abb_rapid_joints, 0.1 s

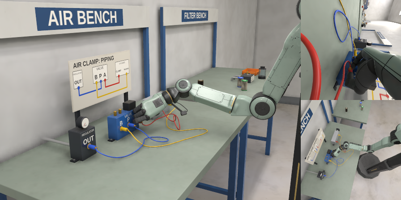R joints -59 15 89 42 -54 -110, 332 634 45, 47 66 -58, -79 61 6, 2, tips 23 40 128, 24 68 130, 8 54 76, -13 51 67. Torso joints 625. Base. Camera -975 744 500, 96 -13 -26, -14 -99 -2
MoveAbsJ [-59.1,15.4,89.1,42.2,-53.8,-110.1], vmax, fine, tool0;
g_MoveTo 2.0;
Set_thumb [23.2,39.9,128.2];
Set_index [24.4,68.1,130.4];
Set_middle [8.4,54.0,75.9];
Set_ring [-13.3,51.2,67.4];
Set_torso [624.9];
Set_base [0.0,0.0,0.0];

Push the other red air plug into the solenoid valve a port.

MoveAbsJ [-59.0,15.4,89.2,42.2,-53.7,-110.2], vmax, fine, tool0;
g_MoveTo 0.0;
Set_thumb [23.2,41.0,128.2];
Set_index [24.4,67.1,130.4];
Set_middle [8.4,54.0,75.8];
Set_ring [-13.3,51.0,67.2];
Set_base [0.1,0.0,0.0];
